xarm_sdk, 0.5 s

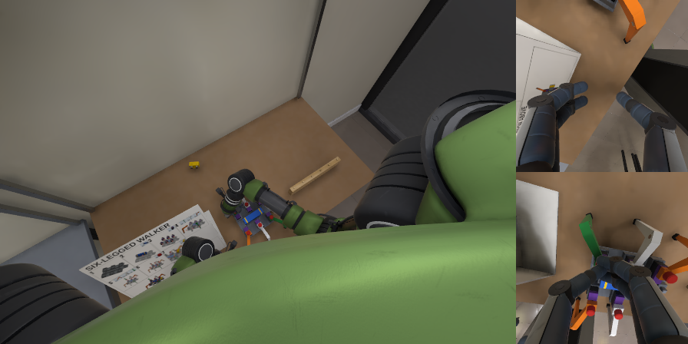R 298 18 101, 0 0 -100, 53 -85 0, 0, tips 0 -2 142, 12 1 145, -12 2 144. L 104 105 116, 1 1 -100, -81 -59 -1, 40, tips 0 29 146, 12 -28 147, -12 -28 147. Base. Camera 83 -18 1006, 36 -12 -92, -32 -95 0
right.set_servo_cartesian([298.5, 18.1, 101.2, 179.8, -0.1, 31.8])
right.set_gripper_position(0)
right.move_thumb(0.0, -1.6, 142.0)
right.move_index(11.5, 1.1, 145.3)
right.move_middle(-11.5, 1.6, 143.7)
left.set_servo_cartesian([104.3, 105.0, 115.6, -179.5, 0.1, -53.8])
left.set_gripper_position(271)
left.move_thumb(0.0, 29.2, 145.7)
left.move_index(11.5, -28.3, 147.0)
left.move_middle(-11.5, -27.8, 146.9)
base.move(0.0, 0.0, 0.0)

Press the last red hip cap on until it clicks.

right.set_servo_cartesian([297.8, 17.2, 108.2, 179.7, 0.0, 31.7])
right.set_gripper_position(138)
right.move_thumb(0.0, -19.9, 145.0)
right.move_index(11.5, 19.1, 146.3)
right.move_middle(-11.5, 18.2, 146.7)
left.set_servo_cartesian([105.7, 105.4, 115.8, -179.6, 0.2, -53.8])
left.move_thumb(0.0, 29.6, 145.7)
left.move_index(11.5, -28.5, 146.9)
left.move_middle(-11.5, -27.9, 146.8)
base.move(0.1, 0.1, 0.0)
